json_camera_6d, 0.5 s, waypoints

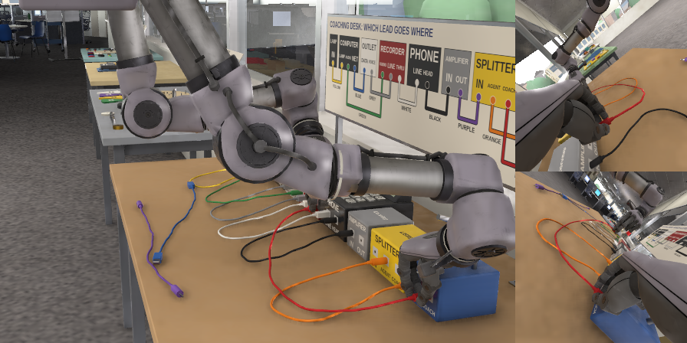R 255 196 1011, 8 85 51, -40 -45 80, 6, tips 17 39 123, 22 61 126, 5 59 125, -12 43 56, -28 40 51. L 109 63 1246, 6 100 4, -24 -3 97, 7, tips 15 -36 124, 21 -58 125, 5 -58 125, -12 -43 56, -28 -40 51. Base. Camera 1291, 0 -97 -26
{"right": {"position": [0.255, 0.196, 1.011], "rotation": [-0.915, 0.266, -0.303, -0.396, -0.446, 0.803], "gripper": 0.006, "thumb": [0.017, 0.039, 0.123], "index": [0.022, 0.061, 0.126], "middle": [0.005, 0.059, 0.125], "ring": [-0.012, 0.043, 0.056], "little": [-0.028, 0.040, 0.051]}, "left": {"position": [0.109, 0.063, 1.246], "rotation": [-0.969, 0.064, -0.237, -0.239, -0.029, 0.971], "gripper": 0.007, "thumb": [0.015, -0.036, 0.124], "index": [0.021, -0.058, 0.125], "middle": [0.005, -0.058, 0.125], "ring": [-0.012, -0.043, 0.056], "little": [-0.028, -0.040, 0.051]}, "base": [0.000, 0.000, 0.000]}

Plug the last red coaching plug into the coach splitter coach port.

{"right": {"position": [0.255, 0.194, 1.013], "rotation": [-0.939, 0.256, -0.228, -0.325, -0.450, 0.832], "gripper": 0.000, "thumb": [0.017, 0.047, 0.120], "index": [0.022, 0.056, 0.124], "middle": [0.005, 0.055, 0.123], "ring": [-0.012, 0.042, 0.056], "little": [-0.027, 0.039, 0.051]}, "left": {"position": [0.113, 0.062, 1.246], "rotation": [-0.969, 0.067, -0.236, -0.238, -0.028, 0.971], "gripper": 0.000, "thumb": [0.018, -0.058, 0.116], "index": [0.020, -0.046, 0.121], "middle": [0.005, -0.049, 0.120], "ring": [-0.012, -0.042, 0.056], "little": [-0.027, -0.040, 0.051]}, "base": [0.000, 0.000, 0.000]}
